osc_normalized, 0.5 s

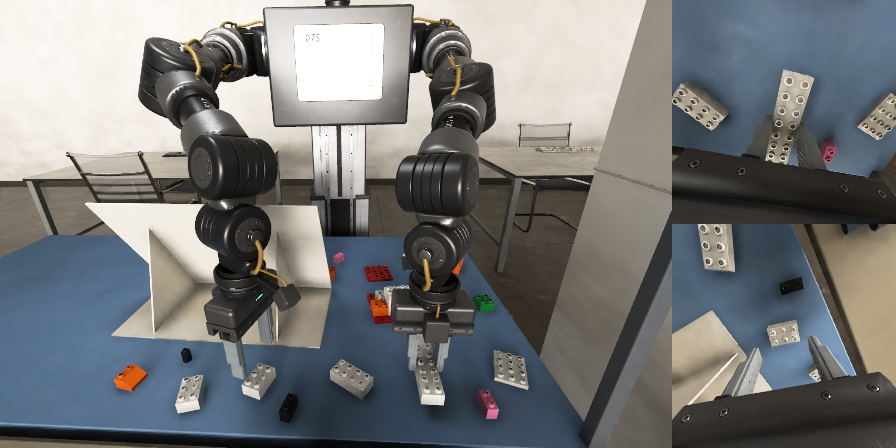R 621 -155 70, 0 0 -100, 93 -36 0, 62. L 625 113 44, 0 0 -100, 9 100 0, 30. Base. Camera 996 -26 436, -92 1 -38, 2 100 -2

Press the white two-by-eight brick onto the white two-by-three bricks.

[0.000, 0.000, 0.000, 0.000, 0.000, 0.000, -0.13, -0.201, 0.036, 0.230, -0.006, -0.011, -0.483, 0.99, 0.000, 0.000, 0.000]
